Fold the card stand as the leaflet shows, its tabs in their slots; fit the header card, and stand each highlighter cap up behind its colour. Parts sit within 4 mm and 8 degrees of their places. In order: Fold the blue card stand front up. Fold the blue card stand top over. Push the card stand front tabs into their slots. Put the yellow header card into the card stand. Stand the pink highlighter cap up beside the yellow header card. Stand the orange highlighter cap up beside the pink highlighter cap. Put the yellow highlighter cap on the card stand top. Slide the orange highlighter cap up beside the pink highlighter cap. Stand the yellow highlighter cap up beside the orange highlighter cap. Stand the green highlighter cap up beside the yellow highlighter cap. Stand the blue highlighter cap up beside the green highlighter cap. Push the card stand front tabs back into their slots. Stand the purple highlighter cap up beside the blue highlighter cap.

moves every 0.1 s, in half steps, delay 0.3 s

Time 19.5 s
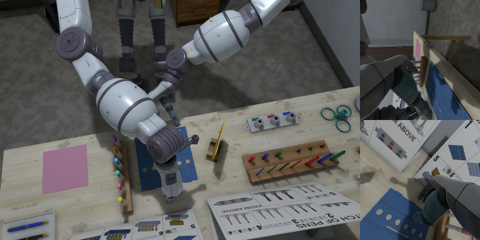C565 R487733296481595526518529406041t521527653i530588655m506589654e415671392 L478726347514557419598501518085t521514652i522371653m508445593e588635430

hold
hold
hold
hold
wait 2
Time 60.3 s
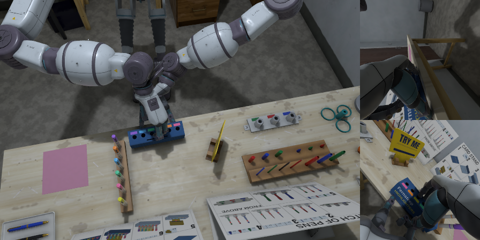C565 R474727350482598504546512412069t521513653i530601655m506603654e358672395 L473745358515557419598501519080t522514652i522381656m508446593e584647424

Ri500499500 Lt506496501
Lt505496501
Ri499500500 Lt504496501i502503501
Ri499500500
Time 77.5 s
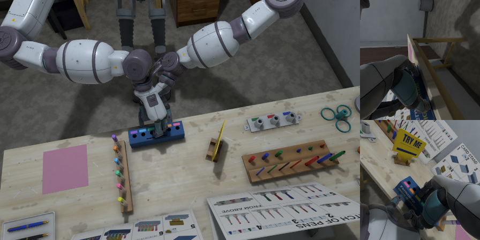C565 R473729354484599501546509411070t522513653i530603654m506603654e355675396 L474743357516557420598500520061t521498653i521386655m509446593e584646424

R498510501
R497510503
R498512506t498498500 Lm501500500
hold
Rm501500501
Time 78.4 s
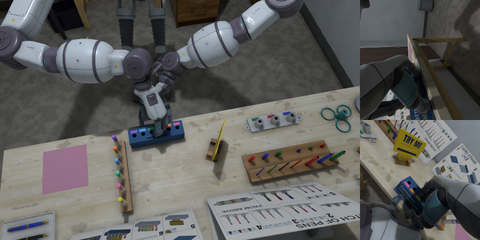C565 R473729355484599501545508411070t521513653i530603654m505604654e355675396 L474743357516557420598500520062t521498653i521386655m509446593e584646424

hold
R499514502 L501500496
L502502494i500499499
R499514504 L502502492
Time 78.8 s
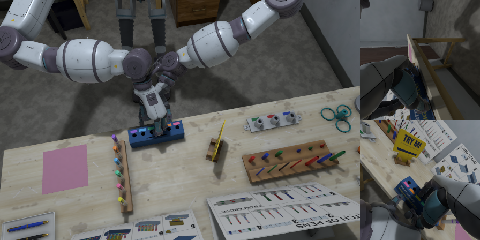C565 R473729355484599501545508411070t521513653i530603654m506604654e355675396 L474743357516557420598500520062t521498653i521386655m509445593e584646424

L502502492
L503502490
hold
Rm501501501 L502502492m499500500
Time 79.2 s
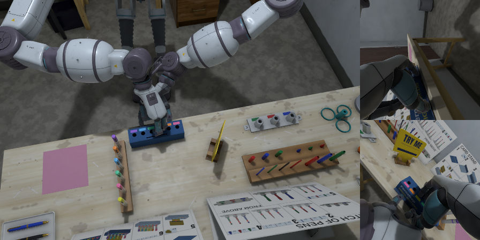C565 R473729355484599501545508411070t521513653i530603654m506603654e355675396 L474743357516557420598500520062t522498653i522386654m509445592e584646424

L502502492
hold
Lt499499501m500500501
Rm500501501 Li499500501
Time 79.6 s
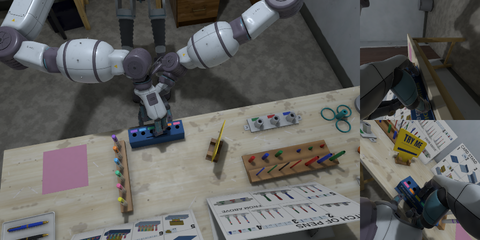C565 R473729355484599501545508411070t521513653i530603654m506603654e355675396 L474744356516557420598500520062t522499653i522386654m508445592e584646424

Lt498499501
Rt498498500 L501502496t498500500m501501500
R498498499 L500500508t499499500i500502500m501500499
R498482499 L498496522t500494500i501508500m500500497
R499458496m500500501e504472493 L500482537t501487500i501514500m500501496
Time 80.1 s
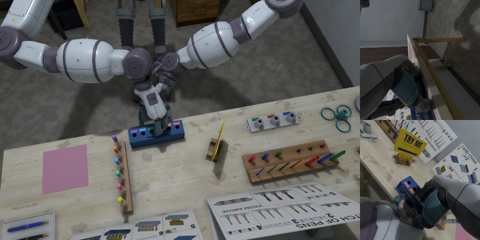C565 R473729355484599501546508411071t521513653i530603654m506603654e355675396 L474743356516557420598500520062t522498654i521386655m508445593e584646424

R501432490m500499500e507458490 L507466550t501486500i501514500m500501496
R505406483t499500500m500499499e508446488 L527438560t499506499i499492499m500500502
R515394477501496498500t501501500e516446486 L548418559
R540402468501484496500e530450484 L575410544502498501500t499511499i499488499
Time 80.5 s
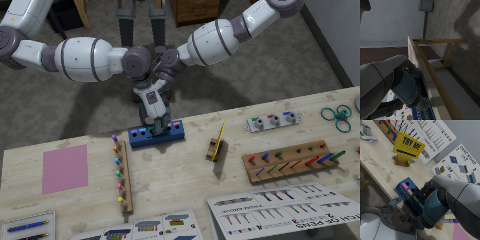C565 R473724355484599502545510411072t520511653i530603654m506604655e355673396 L474741361516558420598500520047t522489654i522397655m508446590e585645425

R567424463502470494500t501502500e547464482 L598418528504496501500
R585448458502462492500e557480483 L608428514504496501500
R591464459500460492500t501501500e561492484 L609438506504496501500e577500659
R590478461501460490500e564502487 L603442502504496499500e564536662
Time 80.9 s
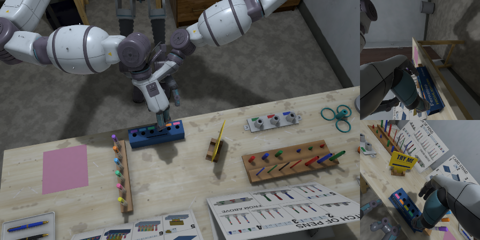C565 R478705350485599502552509415071t520512653i530603654m506603654e358663393 L485726372516558420598501520060t521497653i521387654m508446593e596637440

R586480462499462489500e563504489 L599444503e553558657
R583480463499464489500e565504491 L593444504502498501500e538562644
R581482465499464489500e566506494 L591448503502496501500
R578484466501466490500e572506496 L591448503504496501500
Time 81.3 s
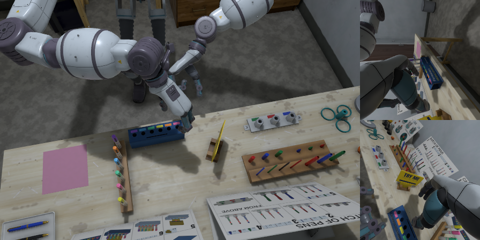C565 R496697341490600500573507433070t521513653i530603654m506603654e371660390 L506713373518560422597500522061t521498653i521386654m508446593e611636471

R576486466501468490500e576504497 L590448505
R577488470500470492500 L593448508504498501500
R580498475500476494500 L610438508504496501500
R580510481499482496500 L623426508
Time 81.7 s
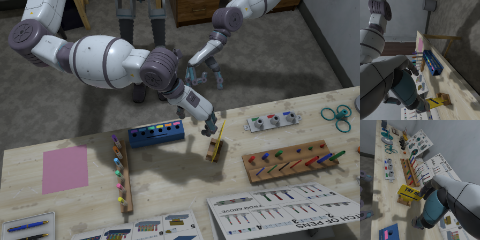C565 R512693334497600499588502452070t521513653i530603654m506603654e385660388 L524703374519561423597500524061t521498653i521386654m508446593e617650498

R568520488e565492506 L625426507504496499500
R552520494e543480504 L610436507
R526512497e518482501 L584450503504496499500
R508506500499500498500e500492500 L558464502
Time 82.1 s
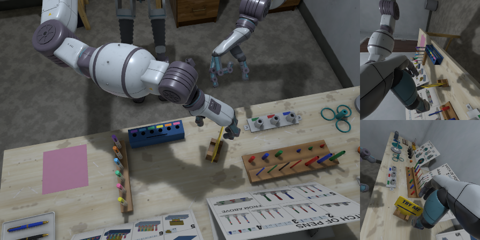C565 R528694330501600499594499467070t521513653i530603654m506603654e402661389 L546690376519563425597501525061t521498653i521386654m508446593e616666517

Re494496498 L529480500
L511494499
R500500500
hold
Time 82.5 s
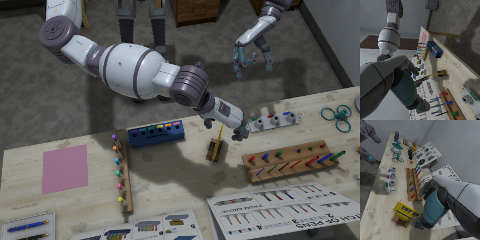C565 R533696329501600499595498467070t521513653i530603654m506603654e408658389 L562680377520564426596501527061t521498653i521386654m508446593e614672522

hold
R502520499t500503500i500496500m500497500e500498500
R505540497501500502500t500507500i500492500m500493500e504490501
R505558497t500510500i500490500m500490500e506490500
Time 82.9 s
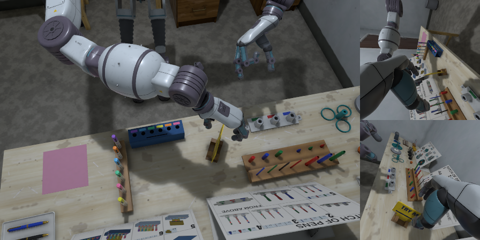C565 R533696329502600498595498467070t521513653i530603654m506603654e408658389 L563680377521565427596500527061t521498653i521386654m508446593e614672522

R505560497503500503500t500511500i500489500m500489500e510496501
R502564499t500510500i500489500m500489500e506510502
R500564500t500510500i500490500m500489500
R498566499t500508500i500496500m500495500
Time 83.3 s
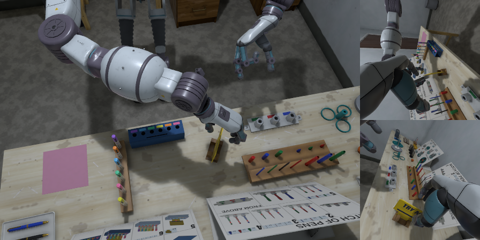C565 R534704329500600499595500467054t521520653i530594654m506595654e409656389 L563680377521565427596500527061t521498653i521386654m508446593e614672522

R498564499t500503500i500497500m500496500
R501556498t500499500i500501500m500499500
R502548501t500503499i500497500m500497500
R502528501t500502500i500499500m499500500
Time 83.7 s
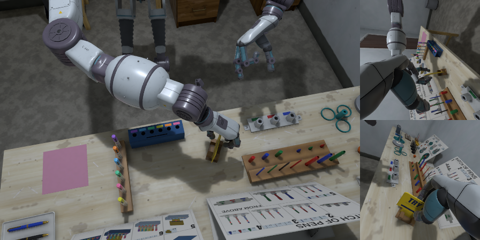C565 R534717329500600500595501467032t522532654i530584654m506584655e410660389 L563680377521565427596500527061t521498653i521386654m508446593e615672522

Rt500503500m500499500e500498500
Rt500501500m500501500
hold
hold
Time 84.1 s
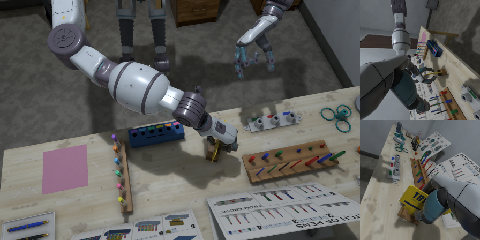C565 R534725329500600500595500467028t522533653i530582654m506582655e410666390 L563680377521565427596500527061t521498653i521386654m508446593e615672522

Rt500503500i500498500m500496500
Rt500504500i500496500m500495500
Rm500495500
Rt499504500i500496500m500495500
Rt499504500i500496500m500495500
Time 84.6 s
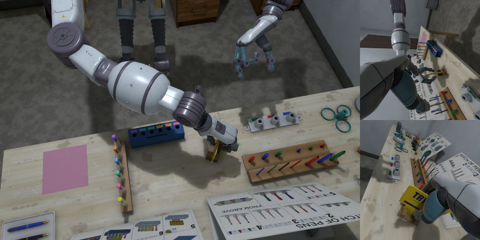C565 R534725329500600500595500467027t522535653i530582654m506582655e410665390 L563680377521565427596500527061t521498653i521386654m508446593e614672522

Ri500496500m500495500
Rt500504500i500496500m500495500
Rt500504500i500496500m500495500
Rt500504500i500496500m500495500
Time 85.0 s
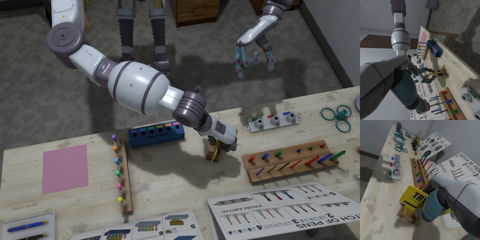C565 R534725329500600500595500467016t521540653i530577654m506575655e410665390 L563680377521565427596500527061t521498653i521386654m508446593e614672522

Rt500504500i500495500m500494500
Rt500504500i500495500
Rt500499500i500495500m500499499
Rt500502500i500499500m500498499
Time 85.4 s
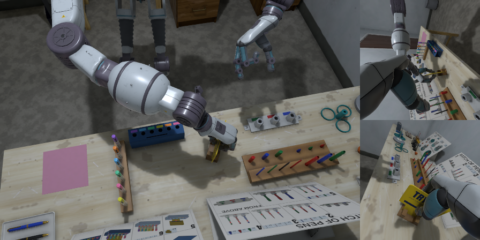C565 R534725329500600500595500467005t521544653i530572654m506568655e410665390 L563680377521565427596500527061t521498653i521386654m508446593e614672522

Rt501511496i500495497m500495497
Rt502522492i499489495m500492496
Rt503527489i499485493m501490495
hold
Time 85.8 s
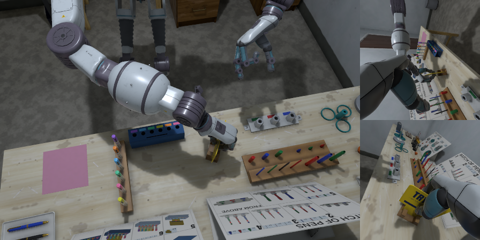C565 R534725329500600500595500467002t521545654i530567655m506566655e410665390 L563680377521565427596500527061t521498653i521386654m508446593e614672522

Rm501490495
hold
Ri500487494
R500498500
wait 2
R502482501
R500464500
R500446500
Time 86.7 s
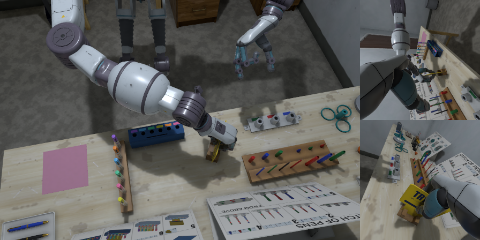C565 R534724329500600500595500467000t521548653i529565653m506566654e410665390 L563680377521565427596500527061t521498653i521386654m508446593e614672522

R496438501500502500500
R491426504498506499500e484454491
R477422506498514501500e467444491
R448440516494532500500e424440489
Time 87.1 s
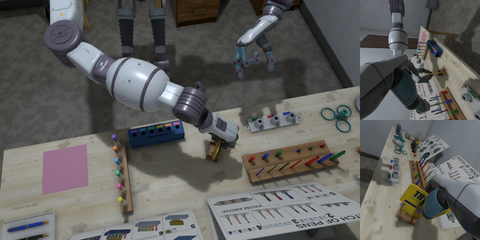C565 R534717329500600500595500467000t521548653i529566653m506565654e410662390 L563680377521565427596500527061t521498653i521386654m508446593e614672522

R416468524492548500500e390444492
R394492530490558499500
R391496531490562499500
R395500532489564501500
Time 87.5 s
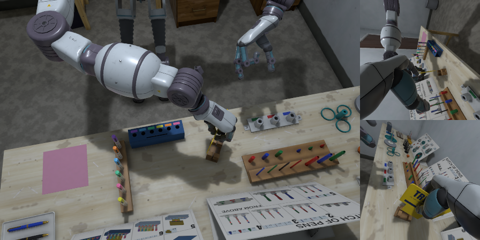C565 R527704331499600497588499453000t521548653i529566653m506565654e402652388 L563680377521564426596500527061t521498653i521386654m508446593e614672522

R398504531489564501500e431474507
R400504530489564501500e446480507
R398504529489562501500e456484508 Le502492501
R406506523491554504500e465492507
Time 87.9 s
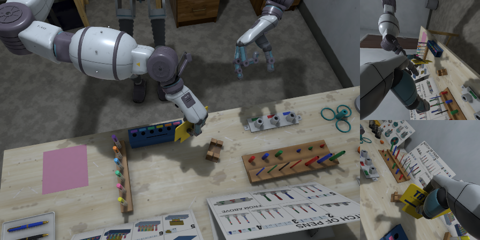C565 R505703337497599489561493421000t521548653i529566653m506565654e379645388 L562680377521564426596500527061t521498653i521386654m508446593e614672522

R418510516495542505500e469498506
R440518506499524504500e474504505
R461518497e480504505
R481512495
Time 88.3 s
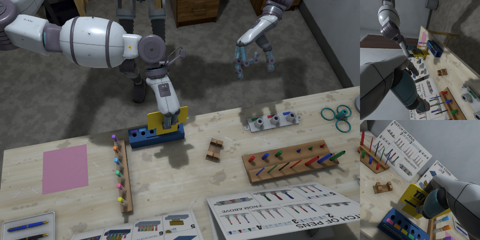C565 R486704342493598484526486404000t521548653i529566653m506565654e368642390 L562680377521564426596500527061t521498653i521386654m508446593e615671522

hold
hold
R500500500499502502500
R500500500
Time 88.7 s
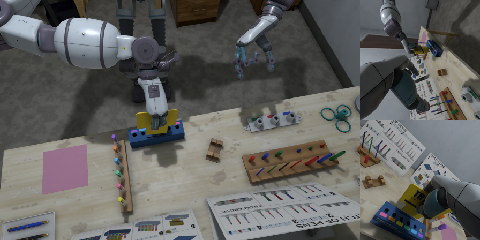C565 R478707342491598484519486403000t521548653i529566653m506565654e363643391 L562680377521565427596500527061t521498653i521386654m508446593e615671522

hold
hold
hold
hold
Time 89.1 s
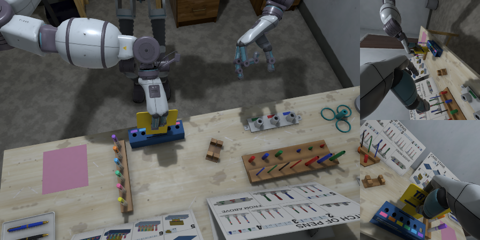C565 R478707342490598484519486403000t521548653i529566653m506565654e364643391 L563680377521565427596500527061t521498653i521386654m508446593e615671522

R500504500500498500500
R500508500498498501500
R498510499498496501500
R499510502498496501500
R499510502498498501500
R499510502498498501500
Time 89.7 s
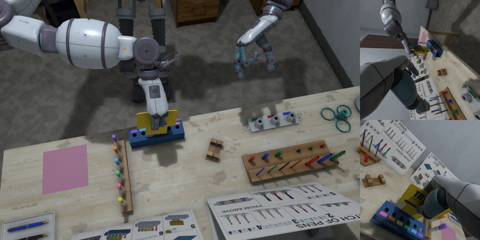C565 R478708342490598483520485403000t521548653i529566653m506565654e364643391 L563680377521565427596500527061t521498653i521386654m508446593e615671522

R500510500498498501500
R500510500498498501500
R500510500
R499506502
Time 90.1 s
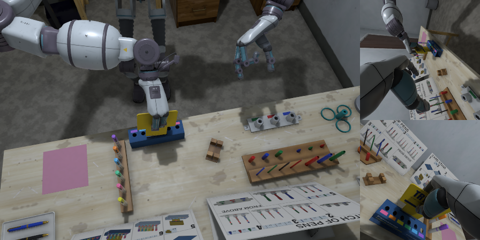C565 R478710342489598481522484404000t521548653i529566653m506565654e364644391 L563680377521565427596500527061t521498653i521386654m508446593e615671522

R499506502
R500500500
hold
hold
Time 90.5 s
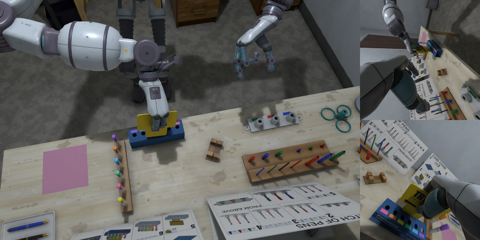C565 R478711342489597480523483404000t521548653i529566653m506565654e364645391 L563680377521565427596500527061t521498653i521386654m508446593e615671522

hold
hold
hold
R500498500
R500496500
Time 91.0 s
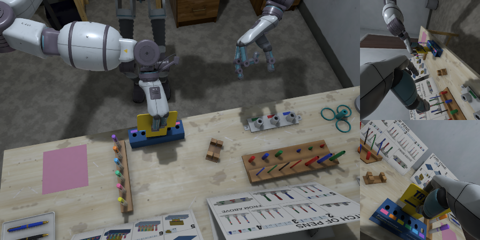C565 R478711342489597480523483404000t521548653i529566653m506565654e364645391 L563680377521565427596500527061t521498653i521386654m508446593e615671522

R500494500
R501496498501498498500
R501500498
R500504500t502525490i500487495m501490495
R499506502
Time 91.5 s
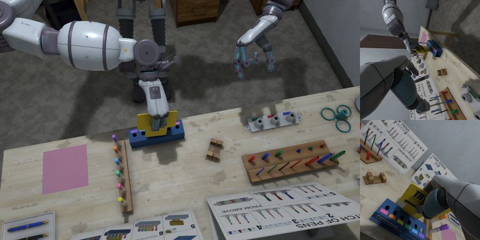C565 R478710342489597480523483404000t521548653i529566653m506565654e364645391 L563680377521565427596500527061t521498653i521386654m508446593e615671522

R501506504
hold
R500500500
hold
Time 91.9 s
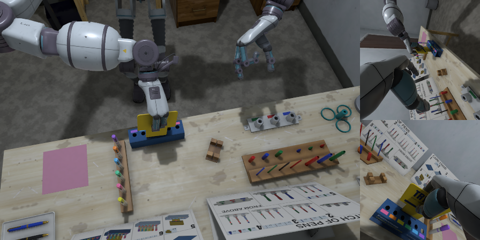C565 R478711342490598481523483404000t521548653i530566654m506565654e363645391 L563680377521565427596500527061t521498653i521386654m508446593e615671522

hold
hold
hold
hold
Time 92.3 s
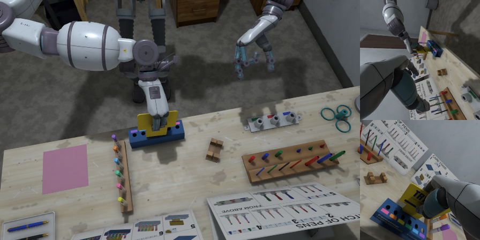C565 R478711343490598481523483404000t522548653i530566654m507565654e363646391 L563680377521565427596500527061t521498653i521386654m508446593e615671522

hold
R500498500
R500496500
hold
R501500498501502498500
R500502500
R499504502
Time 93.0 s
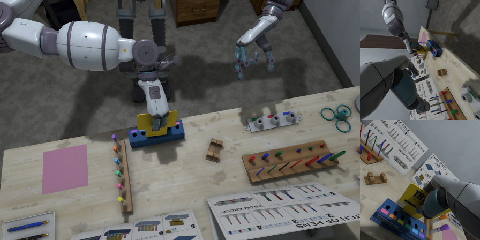C565 R478710343490598481523483404000t522548653i530566654m507565654e363645391 L563680377521565427596500527061t521498653i521386654m508446593e615671522

R499506502
R499506502
R499506502
R501504502
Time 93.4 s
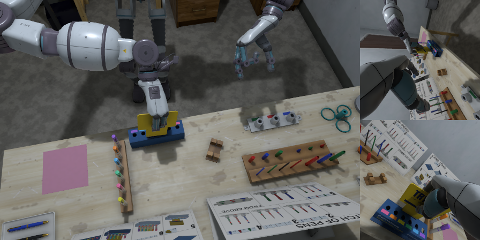C565 R478711343491598481522483404000t522548653i530566654m507565654e363646391 L563680377521565427596500527061t521498653i521386654m508446593e615671522

hold
hold
hold
R500502500
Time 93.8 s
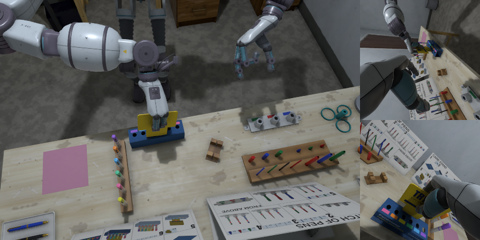C565 R478712343491598481522483404000t522548653i530566654m507565654e363647391 L563680377521565427596500527061t521498653i521386654m508446593e615671522

R502504501
R502504501500498500500
R504504501
R502504501
R501506498503500497500
R497506495505500495500
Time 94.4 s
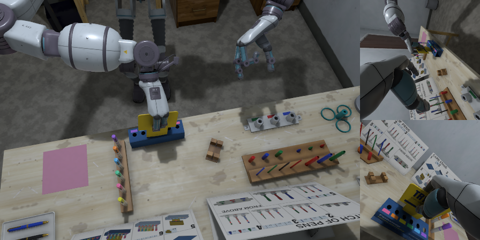C565 R479713343491598481523483404000t522548653i530566654m507565654e363647391 L563680377521565427596500527061t521498653i521386654m508446593e615671522

R494508492508500494500
R494508492508498494500
R494508492508498494500
R495506495506500493500
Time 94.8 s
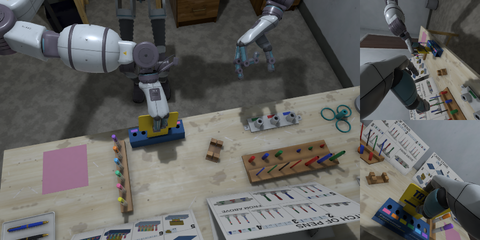C565 R479714343492598483523485404000t522548653i530566654m507565654e362648391 L563680377521565427596500527061t521498653i521386654m508446593e615671522

R495506495506500493500
R496506493506500493500
R495506490507500496500
R494508492507500496500
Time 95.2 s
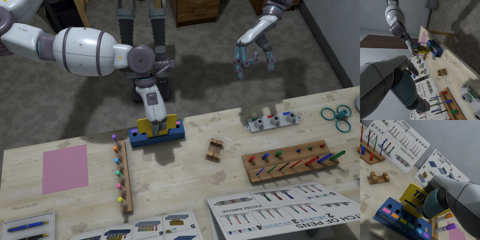C565 R478715342496599488523489403000t522548653i530566654m507565654e360650392 L563680377521565427596500527061t521498653i521386654m508446593e615671522

R497510497
R498512499e500500500
R499510502
R500510500
